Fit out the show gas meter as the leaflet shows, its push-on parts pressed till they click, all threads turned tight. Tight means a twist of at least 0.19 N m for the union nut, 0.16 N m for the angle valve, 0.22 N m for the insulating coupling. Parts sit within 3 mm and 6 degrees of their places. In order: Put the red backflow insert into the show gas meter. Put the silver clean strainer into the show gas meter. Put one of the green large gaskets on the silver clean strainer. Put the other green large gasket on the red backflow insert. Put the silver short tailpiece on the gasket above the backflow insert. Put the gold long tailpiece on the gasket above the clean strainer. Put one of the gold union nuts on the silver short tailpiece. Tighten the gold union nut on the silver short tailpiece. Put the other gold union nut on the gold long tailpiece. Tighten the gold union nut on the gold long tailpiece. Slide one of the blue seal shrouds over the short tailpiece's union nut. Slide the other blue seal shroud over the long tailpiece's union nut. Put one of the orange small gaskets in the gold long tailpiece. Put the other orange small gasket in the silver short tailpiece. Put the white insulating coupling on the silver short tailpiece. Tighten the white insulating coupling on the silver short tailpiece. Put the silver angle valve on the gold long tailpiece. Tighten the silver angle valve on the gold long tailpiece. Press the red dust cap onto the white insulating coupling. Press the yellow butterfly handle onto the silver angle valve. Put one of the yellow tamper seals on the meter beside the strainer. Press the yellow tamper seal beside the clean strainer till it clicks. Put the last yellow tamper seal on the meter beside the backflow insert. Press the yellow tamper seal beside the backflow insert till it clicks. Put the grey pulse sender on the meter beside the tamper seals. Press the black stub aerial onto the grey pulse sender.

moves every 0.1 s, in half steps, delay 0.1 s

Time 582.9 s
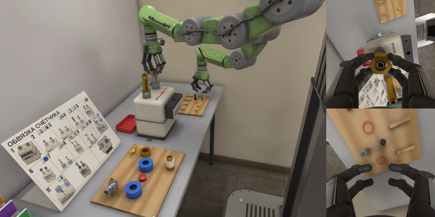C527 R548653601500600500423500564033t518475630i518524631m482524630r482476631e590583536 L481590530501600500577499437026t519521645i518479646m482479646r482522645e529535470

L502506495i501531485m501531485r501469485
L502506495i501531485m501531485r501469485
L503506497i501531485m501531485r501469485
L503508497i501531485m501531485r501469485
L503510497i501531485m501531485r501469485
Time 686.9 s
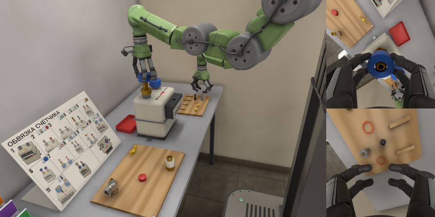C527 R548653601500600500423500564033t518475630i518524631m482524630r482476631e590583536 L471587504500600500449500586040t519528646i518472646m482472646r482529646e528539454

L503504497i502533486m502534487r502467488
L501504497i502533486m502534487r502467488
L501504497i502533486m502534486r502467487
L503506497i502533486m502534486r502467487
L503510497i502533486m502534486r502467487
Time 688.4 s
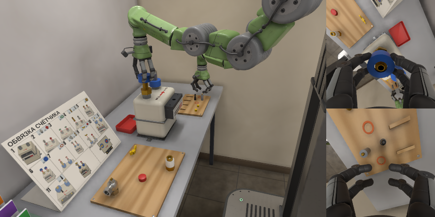C527 R549653601500600500423500564033t518475630i518524631m482524630r482476631e590583536 L471588504500600500449500586040t519528646i518472646m482472645r482529646e529539454

L501492497i503533486m503533487r503467487
Li503533486m503533487r503467487
Li503533486m503533487r503467487
Li503533486m503533487r503467487
Li503533486m503533487r503467487
L503500497i503533486m503533487r503467487
L503502497498500501500i503533486m503533487r503467487
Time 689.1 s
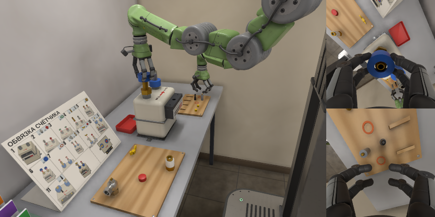C527 R548653601500600500423500564033t518475630i518524631m482524630r482476631e590583536 L471587504500600500449500586040t519528646i518472646m482472645r482529646e528539454

L501502497i503533486m503533487r503467487
L501504497i503533486m503533487r503467487
L503506497i503533486m503533487r503467487
L503506497i503533486m503533487r503467487
L501506497i503533486m503533487r503467487
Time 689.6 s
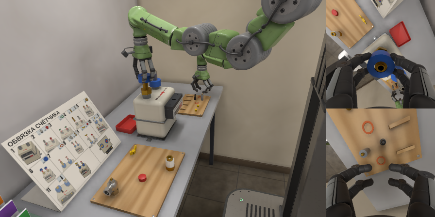C527 R548653601500600500423500564033t518475630i518524631m482524630r482476631e590583536 L471588504499600499449501586040t519528646i518472646m482472645r482529646e529539454

L500508496i503533486m503533487r503467487
L503510497i503533486m503533487r503467487
L503510497i503533486m503533487r503467487
L503510497i503533486m503533487r503467487
L501510497i503533486m503533487r503467487
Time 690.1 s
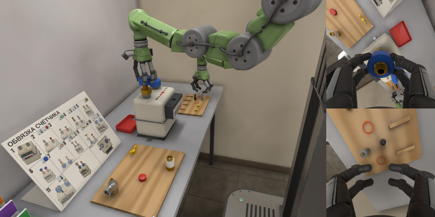C527 R548653601500600500423500564033t518475630i518524631m482524630r482476631e590583536 L471591504499600499449501586040t519528646i518472646m482472645r482529646e529541454

L501510497i503533486m503533487r503467487
L503508497i503533486m503533487r503467487
L503508497i503533486m503533487r503467487
L503510497i503533486m503533487r503467487
L501510497i503533486m503533487r503467487
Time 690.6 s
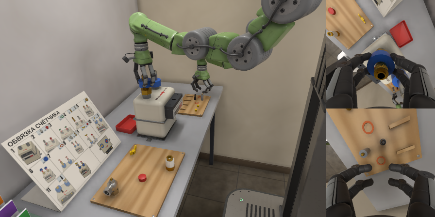C527 R548653601500600500423500564033t518475630i518524631m482524630r482476631e590583536 L471594504499600499449501586040t519528646i518472646m482472645r482529646e529543454

L501510497i503533486m503533487r503467487
L501508497i503533486m503533487r503467487
L502508495i503533486m503533487r503467487
L502508495i503533486m503533487r503467487
L501508497i503533486m503533487r503467487
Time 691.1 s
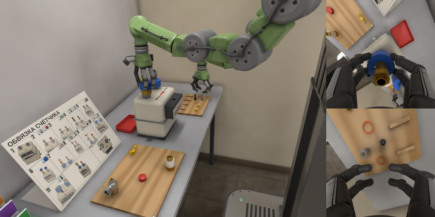C527 R548653601500600500423500564033t518475630i518524631m482524630r482476631e590583536 L471597504500600499449501586040t519528646i518472646m482472645r482529646e529544453

L503510497i503533486m503533487r503467487
L503510497i503533486m503533487r503467487
L503514497i503533486m503533487r503467487
L501498497500500500500i503533486m503533487r503467488
Li503534486m503533487r503467488
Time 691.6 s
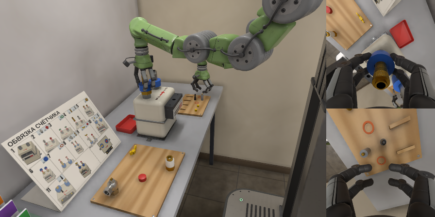C527 R549653601500600500423500564033t518475630i518524631m482524630r482476631e590583536 L471599504500600500449500586040t519528646i518472646m482472645r482529646e529545453

L501494497i503533486m504533487r504467487
Li503533486m504533487r504467487
Li504533486m504533487r504467487
Li504533486m504533487r504467487
Li504533486m504533487r504467487
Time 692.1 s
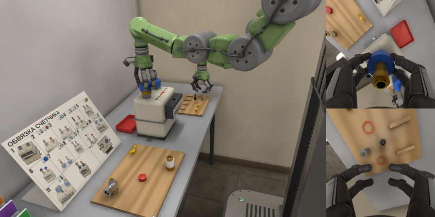C527 R548653601500600500423500564033t518475630i518524631m482524630r482476631e590583536 L471598504499600499449500586040t519528646i518472646m482472645r482529646e529545453

L503496497i504533486m504533487r504467487
L503496497498500501500i504533486m504533487r504467487
Li504533486m504533487r504467487
L501502497i504533486m504533487r504467487
L501506497i504533486m504533487r504467487
L501508497i504533486m504533487r504467487
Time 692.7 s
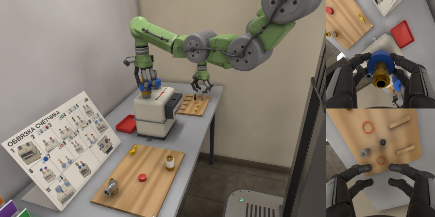C527 R548653601500600500423500564033t518475630i518524631m482524630r482476631e590583536 L471598504499600498449501586040t519528646i518472646m482472645r482529646e529545453

L501508497i504533486m504533487r504467487
L501506497i504533486m504533487r504467487
L501506497i504533486m504533487r504467487
L503508497i504533486m504533487r504467487
L502508495i504533486m504533487r504467487
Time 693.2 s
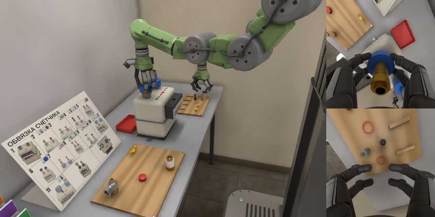C527 R548653601500600500423500564033t518475630i518524631m482524630r482476631e590583536 L471601504499600498449501586040t519528646i518472646m482472645r482529646e529546454

L502508495i504533486m504533487r504467487
L501508497i504533486m504533487r504467487
L501510497i504533486m504533488r504467488
L501508497i504533486m504533488r504467488
L503506497i504533486m504533487r504467487
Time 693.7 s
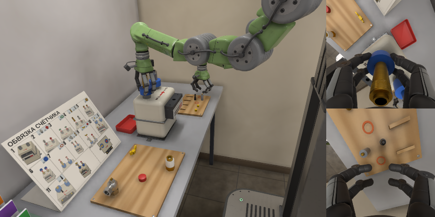C527 R548653601500600500423500564033t518475630i518524631m482524630r482476631e590583536 L471603504499600498449501586040t519528646i518472646m482472646r482529646e530547453

Li504533486m504533487r504467487
Lt498477492i504533486m504533487r504467487
L501500497i504533486m504533487r504467487
Li504533486m504533487r504467487
Lt499477492i504533486m504533487r504467488
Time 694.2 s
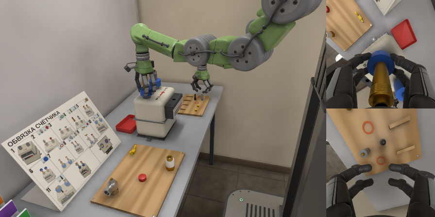C527 R548653601500600500423500564033t518475630i518524631m482524630r482476631e590583536 L471604504499600499449501586040t518528646i518472646m482471646r482529646e530548453

R501504497 Lt500484495i503523492m503523493r503477493
R500520500 Lt500496499i501506499m501506499r501494499
R500534500 L501498497t500501500i500499500m500499500r500501500
R500532500 Lt500501500i500499500m500499500r500501500
R501524497 Lt500502500i500499500m500499500r500501500
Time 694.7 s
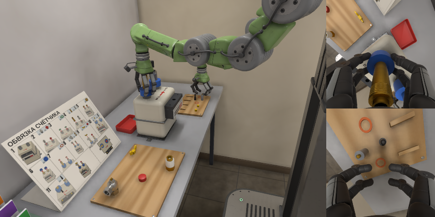C527 R548659601501600500423501564033t518475630i518524631m482524630r482476631e590583537 L471604504499600499449501586044t518530646i518470646m482469646r482531646e530548453

R501514497 Lt500502500i500498500m500498500r500502500
R501508497t500505500i500496500m500496500r500504500 L502492495t500507500i500493500m500494500r500507500
R501504497t500511500i500490500m500491500r500510500 L503472497t500508500i500491500m500492500r500508500
Rt500512500i500488500m500488500r500512500 L503448497t500506500i500493500
Rt500499499i500499499m500499499r500501499 L502420499t500502501m500497501r500502501
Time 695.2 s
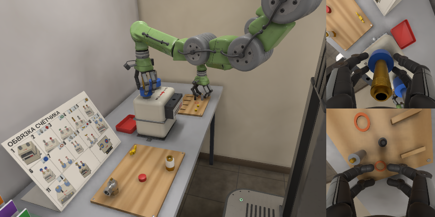C527 R548662601500600500423500564021t518483631i518519631m482519630r482481631e589582538 L471600504499600499449501586059t518538646i518463646m482463646r482537646e530547453

Rt500500498i500497497m500498498r500502498 L503404497500498500500t500496501i500505501m500505501r500496501
Rt500501497i500495496m500498498r500502497 L506398489500490500500i500505500m500505500
Rt500505498i500493497m500494498r500506497 L509406479499482498500t500495500i500505500m500505500r500495500
L514430466499476498500t500498500
R501498497t500505498i500493498m500496499r500504499 L518460449500472500500t500494499i500507499m500508499r500492499
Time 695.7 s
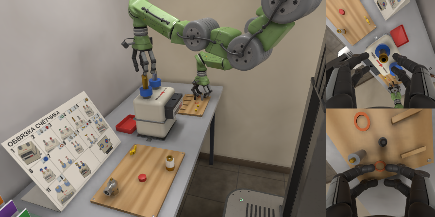C527 R548662601500600500423500564019t518482630i518517629m482513628r482487628e589582538 L473576502499600499442500581052t518534647i518466646m482466647r482534647e530535453

Rt500506498i500492497 L525494429499464498500t500499500i500501500m500501500r500499500e528506454
Re497498503 L530520416499456498500t500499500r500499500e537518444
L532544409499452498500i500499500m500498500e544534439
L532562409499450498500m500499500
L530570414499448498500
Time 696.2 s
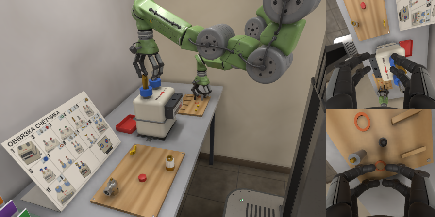C527 R548662601500600500423500564019t518483630i518517630m482510627r482490627e589582538 L480580482498600500416499554048t518532647i518468646m482468646r482531647e539539440

L528576417498448496500
L527580419497448499500i500500501
L526582422497448499500
L528584426499448498500
L525584429499448498500
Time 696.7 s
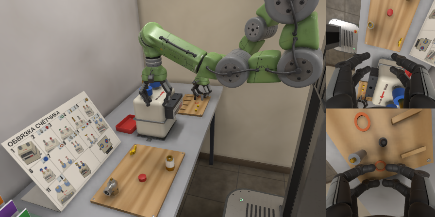C527 R548662601500600500423500564019t518483630i518517630m482510627r482490627e589582538 L487601460499600499400499508048t518532647i518468647m482468646r482531647e551557425

L525586429500450500500
L524588432500450500500
L525590434500448500500
L522588439500452500500
L519582447500468500500
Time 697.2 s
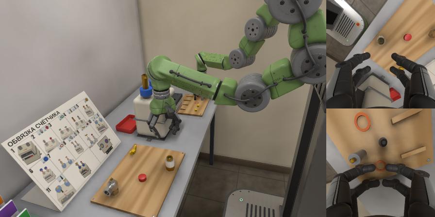C527 R548662601500600500423500564019t518483630i518517630m482510627r482490627e589582538 L493625442500600500408500461047t518532647i518468647m482468646r482531647e563573416

L515574457500482500500
L510558472500492500500
L505540487
L502520495
hold
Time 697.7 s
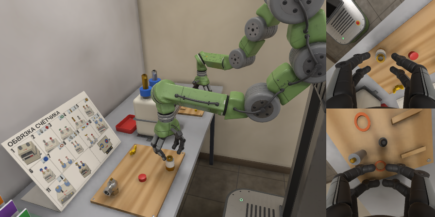C527 R548662601500600500423500564019t518483630i518517630m482510627r482490627e589582538 L496641435501600500414501450047t518532647i518468647m482468646r482531647e569580412

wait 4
L500500500
hold
hold
R501478497
R501452497
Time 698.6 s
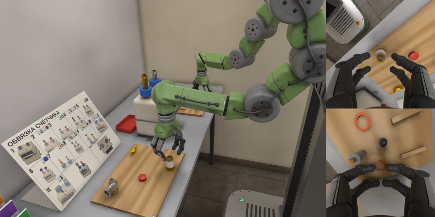C527 R548662601500600500423500564019t518483630i518517630m482510627r482490627e589582538 L496641435501600500414501450047t518532647i518468647m482468646r482531647e569580412

R498424494500498500500
R496406491500494500500
R494394485500490500500
R490392476499486498500
R484392467497482499500
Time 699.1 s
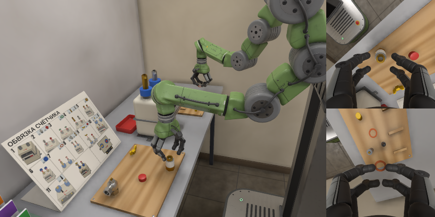C527 R547639599500600501420499560019t518483631i518517630m482510627r482490627e591584535 L496641435501600500414501450047t518532647i518468647m482468646r482531647e569580412

R481400465497482499500
R482420466497486499500
R483442470497490499500
R484454472499492498500
R485456474500492500500
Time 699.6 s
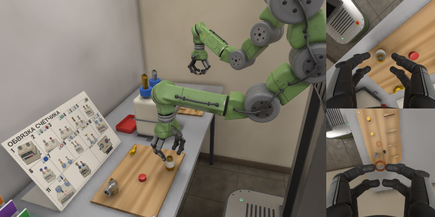C527 R543618590500600501413500549019t518483631i518517630m482510627r482490627e588582533 L496641435501600500414501450047t518532647i518468647m482468646r482531647e569580412

R483450464498490501500
R478442451497488499500
R472436442499486498500
R464432435500486500500
R458434424500484500500
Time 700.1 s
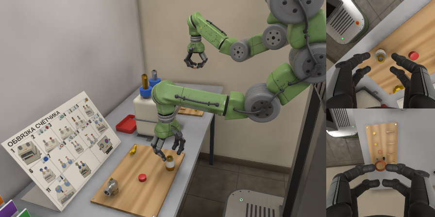C527 R537603578501600500408500539019t518483631i518517630m482510627r482490627e587570528 L496641435501600500414501450047t518532647i518468647m482468646r482531647e569580412

R454438420500482500500
R452444416498482501500e493438468 Le498502501
R449450413498484501500
R446458412499484503500
R444464411499482503500
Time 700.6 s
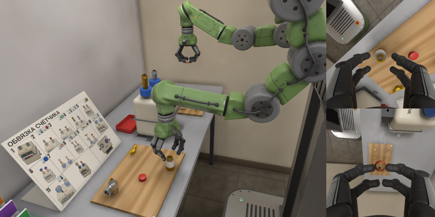C527 R523589556501600501403500524019t518483631i518517630m482510627r482490627e585554519 L496641435501600500414501450047t518532647i518468647m482468646r482531647e569580412

R443468413498482501500
R440472412498484501500
R437476411498484501500
R436482414498482501500
R431486416499482503500e448482478 Le498502501
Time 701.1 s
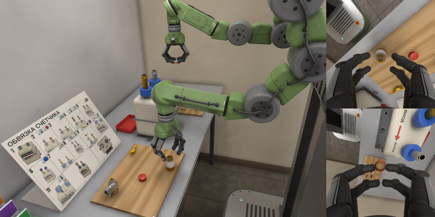C527 R507582532501600500400501508019t518483631i518517630m482510627r482490627e577547513 L496641435501600500414500450047t518532647i518468647m482468646r482531647e569580412

R427490418499484503500e443478476 Le498504501
R423494424499484503500e438472476 Le498504501
R416500433499484503500
R413502445499488503500
R415504468
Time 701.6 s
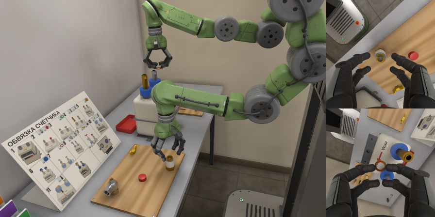C527 R485581511502600500400502493019t518483631i518517630m482510627r482490627e560540507 L496641435501600500414500450047t518532647i518468647m482468646r482531647e569581412

R427508487500498504500
R454512499
R479514507
R494508507
hold
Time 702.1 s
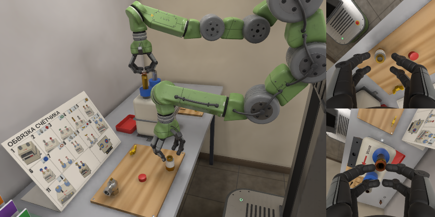C527 R471584508501600500400501491019t518483631i518517630m482510627r482490627e546538505 L496641435501600500414501450047t518532647i518468647m482468646r482531647e569581412

hold
hold
hold
hold
R503500503
R506500504
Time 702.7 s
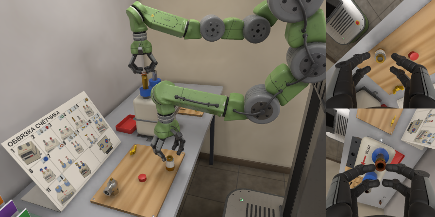C527 R471584508500600500400500491019t518483631i518517630m482510627r482490627e546539505 L496641435501600500414501450047t518532647i518468647m482468646r482531647e569581412

R505498502
hold
hold
R503500501
R501502502
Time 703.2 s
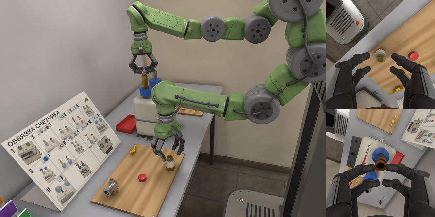C527 R471584509500600500400500491019t518483631i518517630m482510627r482490627e547539505 L496641435501600500414501450047t518532647i518468647m482468646r482531647e569581412

R502502499
R502502499
R503504501
R503504501t500504498i500494497
Rt500501499i500498499
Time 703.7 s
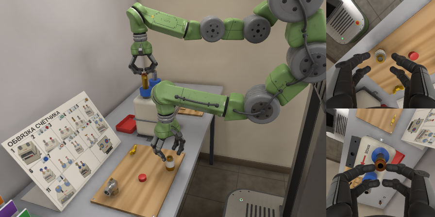C527 R471585509500600500400500491019t518483631i518517630m482510627r482490627e546540505 L496641435501600500414501450047t518532647i518468647m482468646r482531647e569581412

R504502498t500499500i500501500m500501500
Rt500498500i500502500m500502500r500498500
Rt500497500i500503500m500503500r500497500
R503498501t500495500i500506500m500508501r500491501
Rm500510502r500490502
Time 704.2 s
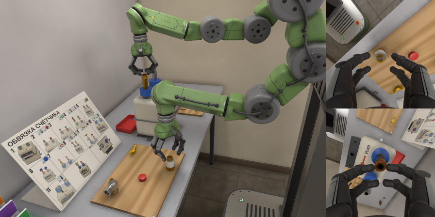C527 R471586509500600500400500491023t518480631i518519630m482512627r482488627e547540505 L496641435501600500414501450047t518532647i518468647m482468646r482531647e569581412

Ri500503500m500509502r500491503
Rm500506502r500494502
hold
Rr500498501
hold
R504498500
hold
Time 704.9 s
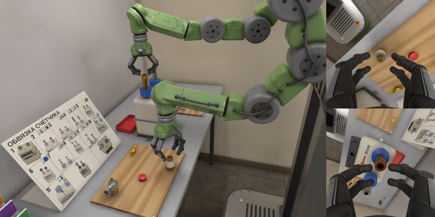C527 R471586509500600500400500491031t518477631i518523630m482523630r482477630e547540505 L496641435501600500414501450047t518532647i518468647m482468646r482531647e569581412

hold
hold
R508482499t500499500i500501500m500502500r500498500
R516466498
R532466504500496500500
R549478514500486500500t500499500
